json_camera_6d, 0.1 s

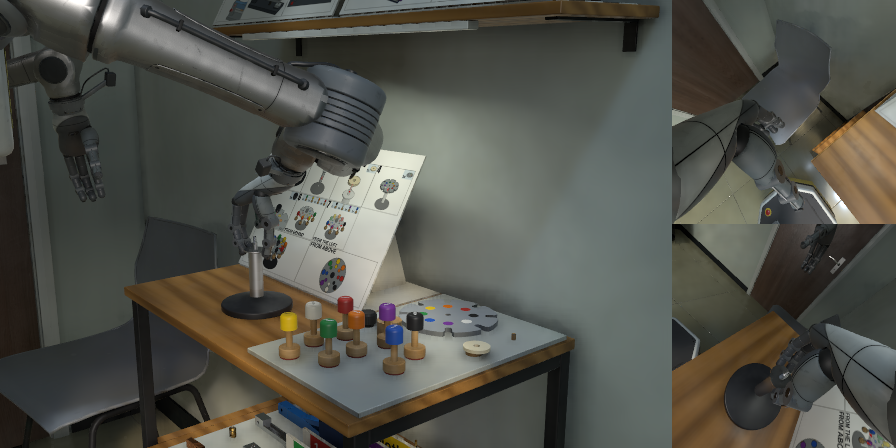R -142 43 1306, 1 98 22, -75 -13 65, 31, tips 14 25 134, 26 73 135, 6 72 135, -11 46 60. L -465 -81 1453, 38 91 -14, 36 -29 -89, 104, tips 9 10 133, 25 -112 135, 6 -113 135, -11 -113 131. Base. Camera 1238, -1 -98 -22
{"right": {"position": [-0.142, 0.043, 1.306], "rotation": [-0.665, 0.171, -0.727, -0.747, -0.134, 0.651], "gripper": 0.031, "thumb": [0.014, 0.025, 0.134], "index": [0.026, 0.073, 0.135], "middle": [0.006, 0.072, 0.135], "ring": [-0.011, 0.046, 0.060]}, "left": {"position": [-0.465, -0.081, 1.453], "rotation": [0.851, -0.287, 0.440, 0.361, -0.288, -0.887], "gripper": 0.104, "thumb": [0.009, 0.010, 0.133], "index": [0.025, -0.112, 0.135], "middle": [0.006, -0.113, 0.135], "ring": [-0.011, -0.113, 0.131]}, "base": [0.000, 0.000, 0.000]}

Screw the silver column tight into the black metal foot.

{"right": {"position": [-0.143, 0.041, 1.306], "rotation": [-0.662, 0.175, -0.729, -0.750, -0.140, 0.647], "gripper": 0.016, "thumb": [0.013, 0.035, 0.132], "index": [0.025, 0.068, 0.134], "middle": [0.006, 0.068, 0.134], "ring": [-0.011, 0.046, 0.060]}, "left": {"position": [-0.466, -0.081, 1.453], "rotation": [0.851, -0.287, 0.440, 0.362, -0.287, -0.887], "gripper": 0.104, "thumb": [0.009, 0.010, 0.133], "index": [0.025, -0.112, 0.135], "middle": [0.006, -0.113, 0.135], "ring": [-0.011, -0.113, 0.131]}, "base": [0.000, 0.000, 0.000]}
